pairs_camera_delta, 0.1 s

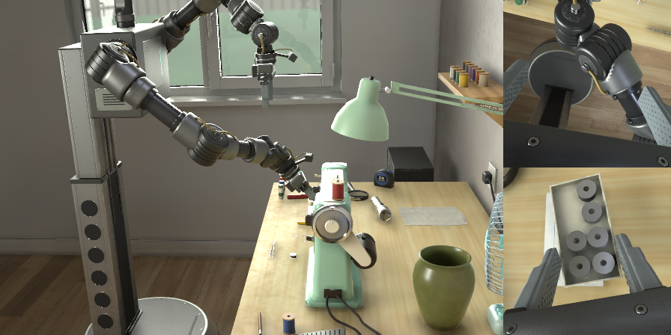R 221 105 2069, 68 69 26, 6 30 -95, 55. L 52 -217 1929, 5 95 30, -13 31 -94, 110. Camera 791, -5 -95 -30

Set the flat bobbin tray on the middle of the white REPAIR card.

R: position x=+8 y=+16 z=+26 rotation rx=+0.1 ry=-0.1 rz=-0.2 grip=-11 | L: position x=+0 y=+0 z=-1
